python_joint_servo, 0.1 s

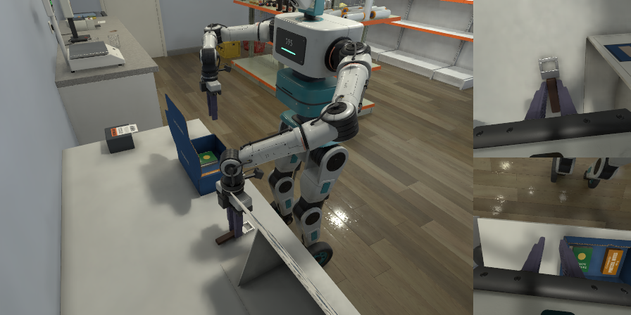R joints 83 42 -89 112 -96 89 -109, 410 -159 930, -1 -1 -100, 1 100 -1, 34. L joints 73 47 -96 68 82 -70 34, 532 381 797, 0 7 -100, -17 98 7, 21. Torso joints 409. Base. Camera 761 954 1522, -31 -75 -58, -92 39 -1
right.servo_j([1.441, 0.728, -1.560, 1.950, -1.680, 1.546, -1.911])
right.gripper.move(0.034)
left.servo_j([1.279, 0.812, -1.679, 1.182, 1.436, -1.228, 0.593])
left.gripper.move(0.021)
torso.move(0.409)
base.move(0.000, 0.000, 0.000)

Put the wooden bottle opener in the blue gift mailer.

left.servo_j([1.286, 0.818, -1.677, 1.196, 1.435, -1.238, 0.599])
left.gripper.move(0.015)
